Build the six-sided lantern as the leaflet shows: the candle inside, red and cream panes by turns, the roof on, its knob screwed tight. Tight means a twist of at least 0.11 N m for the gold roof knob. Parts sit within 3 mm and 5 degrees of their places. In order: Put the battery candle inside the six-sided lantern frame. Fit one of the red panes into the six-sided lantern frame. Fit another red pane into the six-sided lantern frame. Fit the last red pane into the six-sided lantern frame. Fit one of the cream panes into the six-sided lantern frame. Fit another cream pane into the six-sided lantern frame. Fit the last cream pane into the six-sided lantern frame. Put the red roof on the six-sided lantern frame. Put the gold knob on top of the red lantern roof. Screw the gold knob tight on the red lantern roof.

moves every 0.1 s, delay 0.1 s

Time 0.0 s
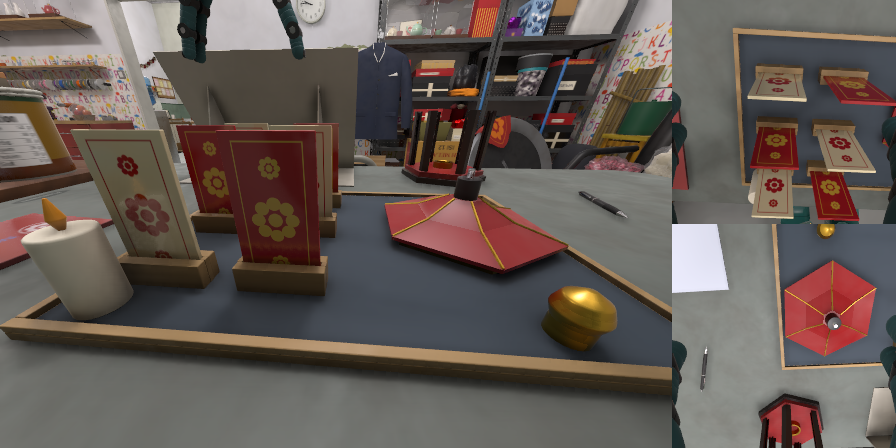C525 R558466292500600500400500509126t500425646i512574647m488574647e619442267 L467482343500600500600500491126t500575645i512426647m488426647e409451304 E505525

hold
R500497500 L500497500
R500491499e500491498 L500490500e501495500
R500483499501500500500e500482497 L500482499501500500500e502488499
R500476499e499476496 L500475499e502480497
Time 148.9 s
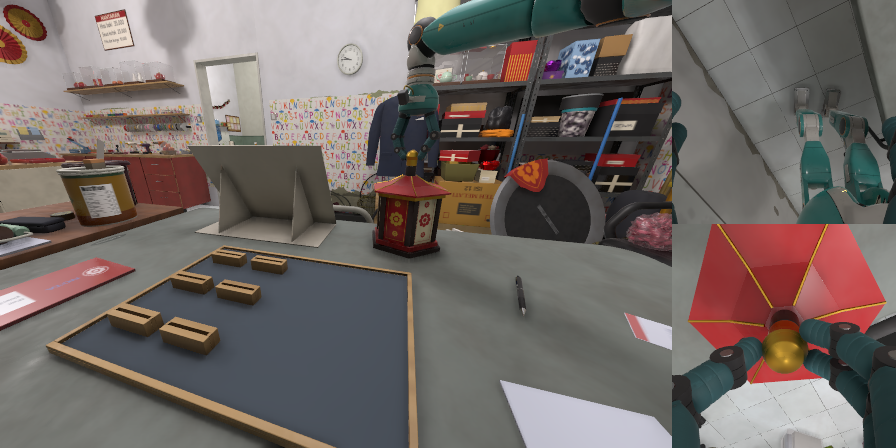C521 R549509395500600500424500565026t500476646i512519647m488521647e587458331 L403488238500600500569500572126t500575645i512426647m488426647e391448166 E454520

Rt500497500i500506500m500505500
Rm500503500
R500500500m500501499
hold
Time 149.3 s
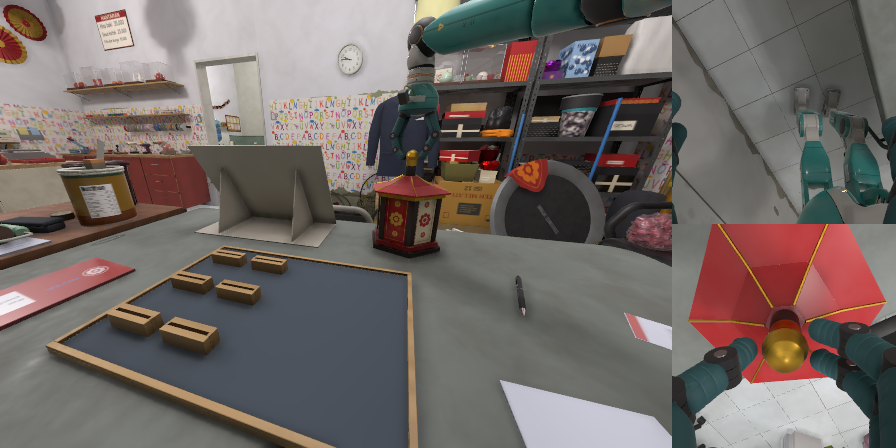C521 R549509395500600500424500565034t500473646i512525647m488525647e587458331 L403488238500600500569500572126t500575645i512426647m488426647e391448166 E454520

hold
R500500500500496501500t500501500
R501500500500490501500
R502500500500477500500
R501500500500460500500
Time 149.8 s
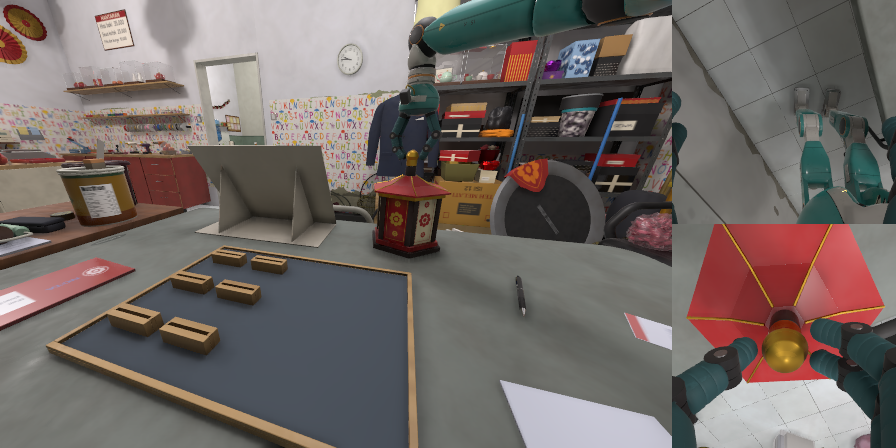C521 R550509395500600500420500560034t500474646i512525647m488525647e588458331 L403488238500600500569500572126t500575645i512426647m488426647e391448166 E454520

R500500500500449500500
R500500500500446500500
R500500501500444500500
R500500501500444500500e499497499
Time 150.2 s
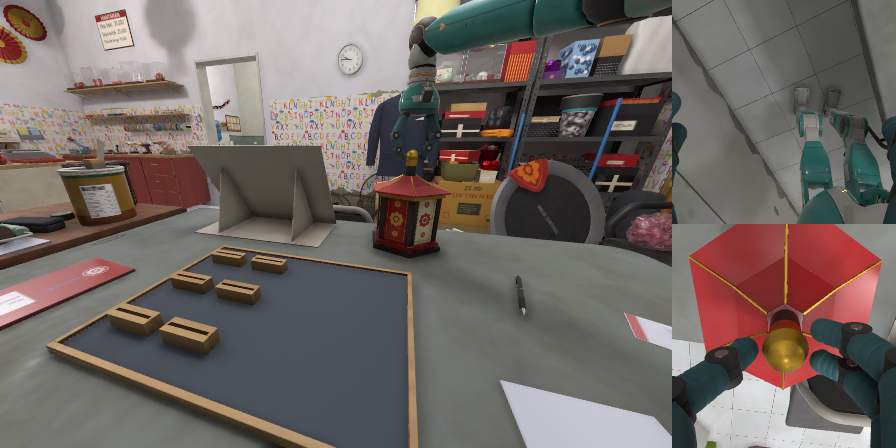C521 R550509395500600500400500496034t500474646i512525647m488525647e588458331 L403488238500600500569500572126t500575645i512426647m488426647e391448166 E454520

R500500500501445500500
R500499499501445500500
R501500499500445500500
R500500500500445500500
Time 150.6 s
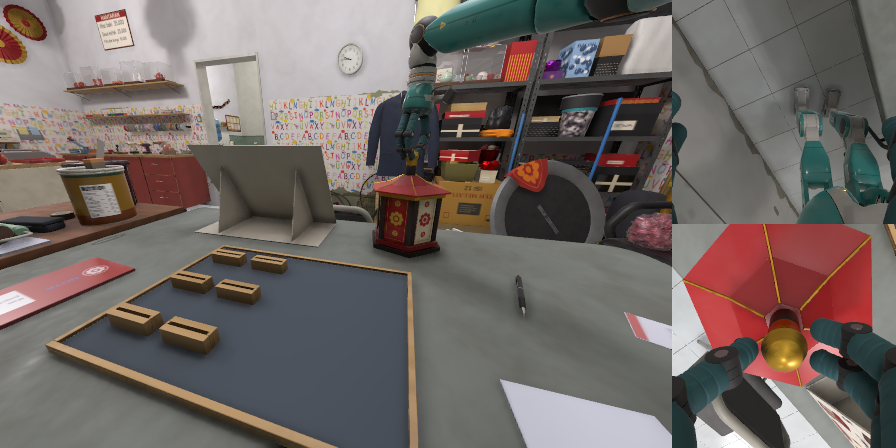C521 R550509395500600500434500425034t500474646i512525647m488525647e588457331 L403488238500600500569500572126t500575645i512426647m488426647e391448166 E454520

R500500500500445500500
R500500500500444500500
R500500500500445500500
R500500500500445500500
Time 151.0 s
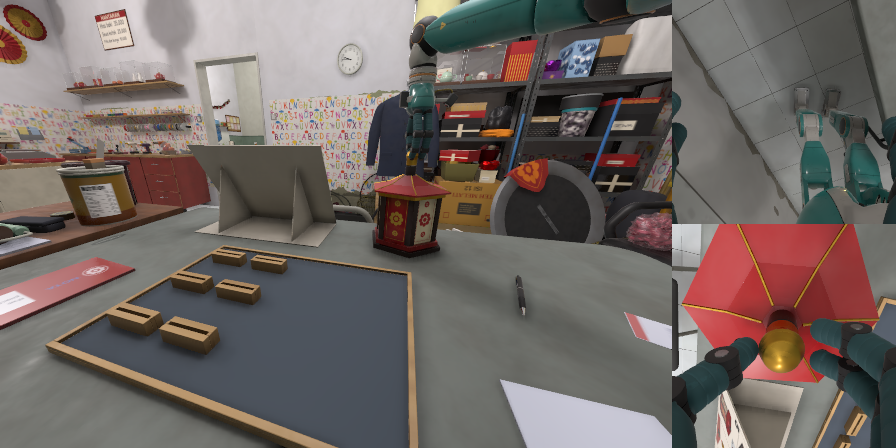C521 R550509395500600500510500401034t500474646i512525647m488525647e588457331 L403488238500600500569500572126t500575645i512426647m488426647e391448166 E454520

R500500500501445500500
R500500500501444500500
R500500500500445500500
R500500500500445500500
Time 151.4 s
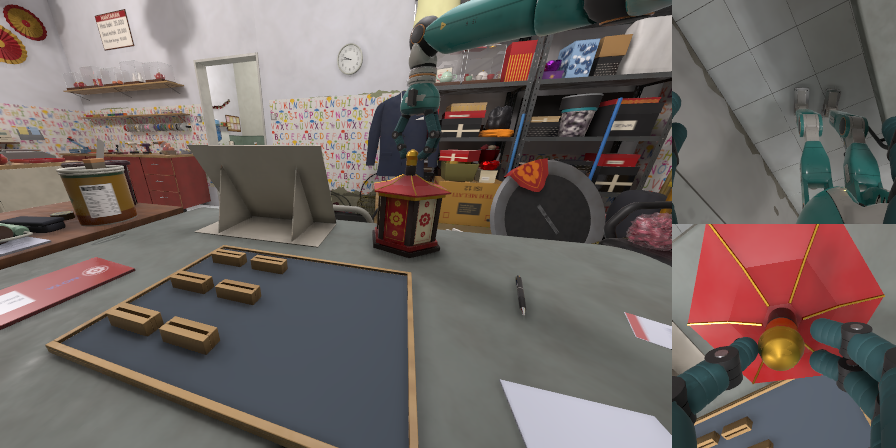C521 R550509395500600500579500439034t500474646i512525647m488525647e588458331 L403488238500600500569500572126t500575645i512426647m488426647e391448166 E454520

R500500500500445500500
R500500500500444500500
R500501500500444500500
R501500500501445500500
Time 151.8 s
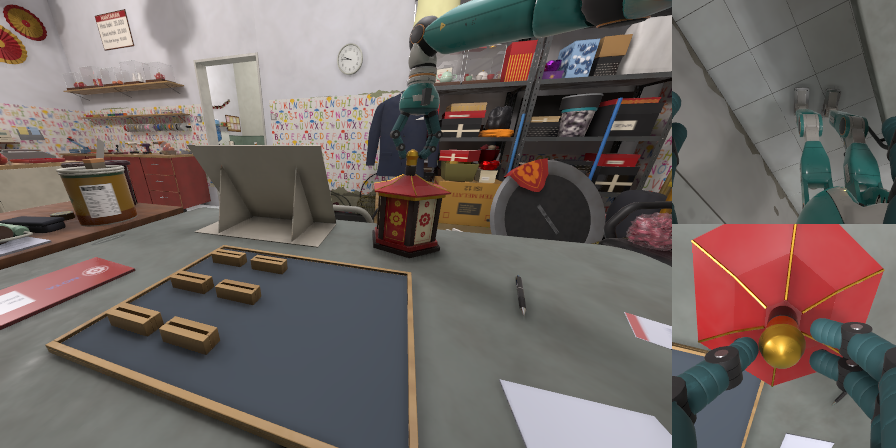C521 R550509395500600500599500516034t500474646i512525647m488525647e588458331 L403488238500600500569500572126t500575645i512426647m488426647e391448166 E454520

R501500500501445500500
R500499500500445500500
R499500500500445500500
R500500500500444500500
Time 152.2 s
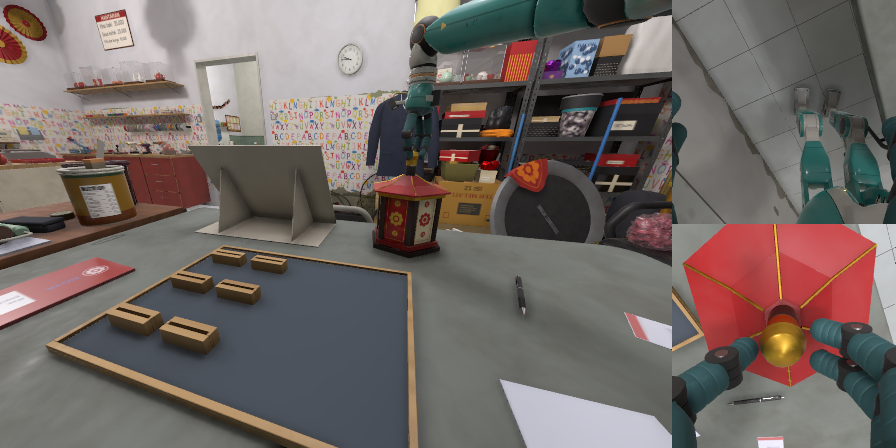C521 R550509395500600500557500582034t500474646i512525647m488525647e588459331 L403488238500600500569500572126t500575645i512426647m488426647e391448166 E454520

R500500500500445500500
R500500500500445500500e499497500
R499500501500457500500
R500499500500478500500
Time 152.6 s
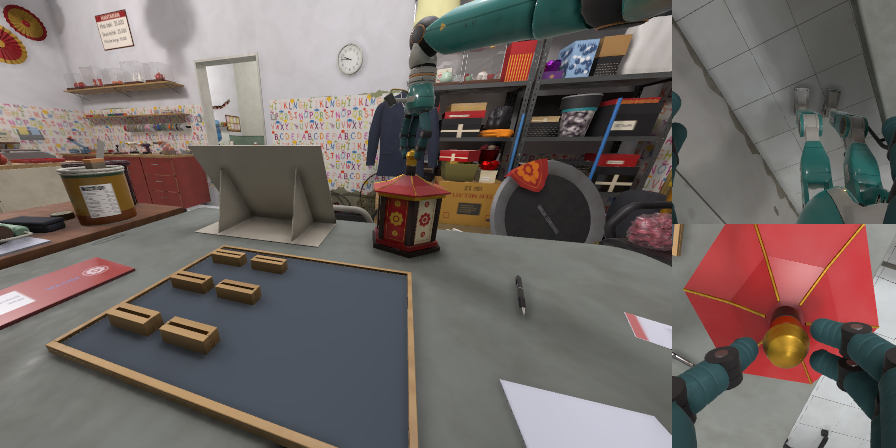C521 R550509395500600500479500598034t500474646i512525647m488525647e588458331 L403488238500600500569500572126t500575645i512426647m488426647e391448166 E454520

R500500500
hold
hold
hold
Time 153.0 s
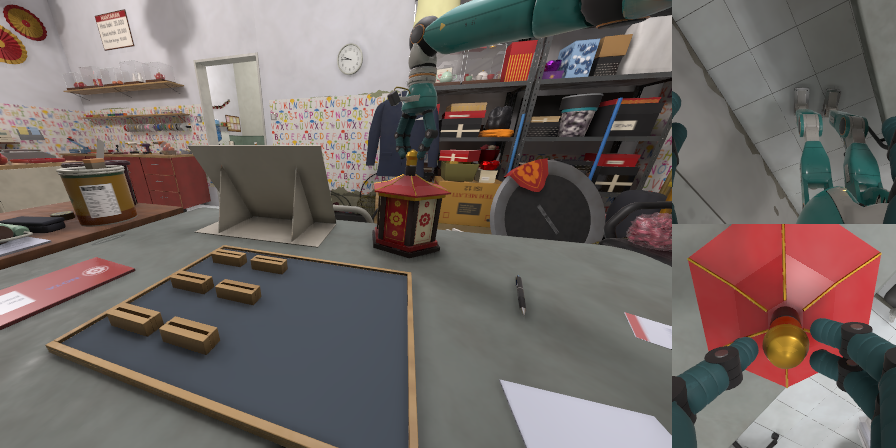C521 R550509395500600500460500592034t500474646i512525647m488525647e588458331 L403488238500600500569500572126t500575645i512426647m488426647e391448166 E454520

hold
R500501500
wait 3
Rt500506500i500494500m500495500
hold
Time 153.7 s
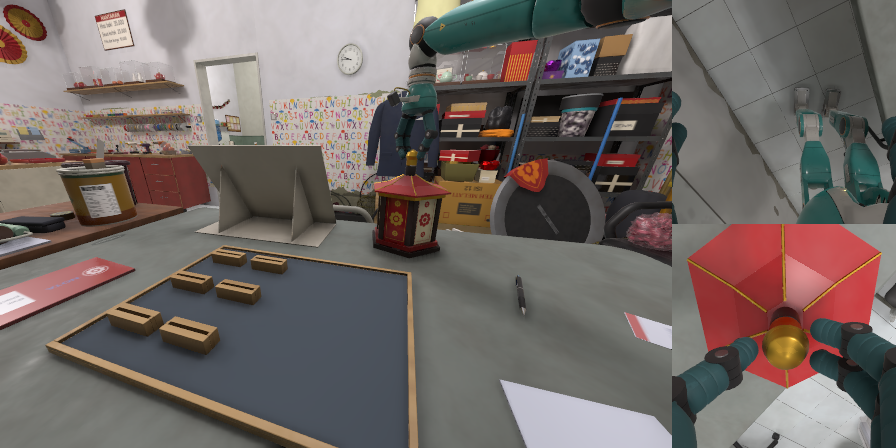C521 R550509395500600500460500592033t500474646i512525647m488525647e588458331 L403488238500600500569500572126t500575645i512426647m488426647e391448166 E454520

Rt500506500i500494500m500495500
Rt500501500i500497500m500495500
Ri500499499m500495500
Rt500506498i500496498m500498499
R500500500500513500500t500511496i500492497m500495498
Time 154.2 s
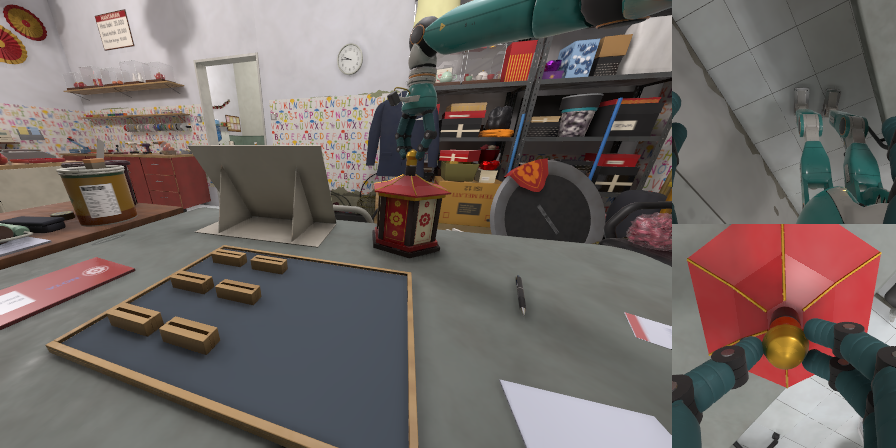C521 R550509395500600500460500592025t500478646i512521647m488519647e588458331 L403488238500600500569500572126t500575645i512426647m488426647e391448166 E454520

R500500499500535500500t500513496i500491498m500494498
R500500500500550500500t500511496i500492498m500494498
R500500500500556500500t500511496i500491498m500493498
R500500501500556500500t500513495i500490497m500492497
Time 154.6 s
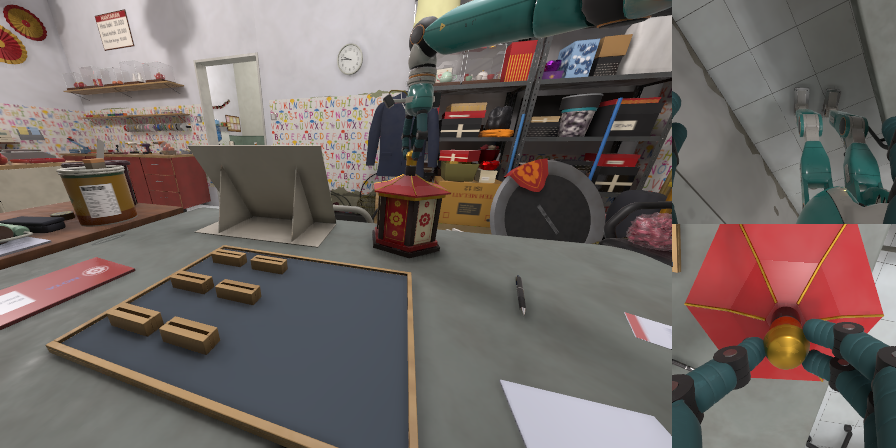C521 R550509395500600500512500599023t500480646i512520647m488519647e588458331 L403488238500600500569500572126t500575645i512426647m488426647e391448166 E454520

R501500501500557500500t500514495i500489497m500491497
R501500501500557500500
R501500500500557500500
R501500500500557500500
